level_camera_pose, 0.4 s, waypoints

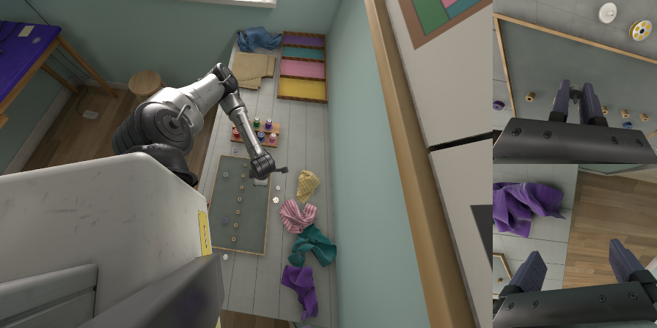R 194 667 -345, 0 100 0, 20 0 -98, 94. L 60 743 213, 0 100 0, -6 0 -100, 18. Head 79 69. Camera 815, 0 93 36, 100 0 0
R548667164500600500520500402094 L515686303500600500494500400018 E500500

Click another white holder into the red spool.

L502677336500600500494500400011
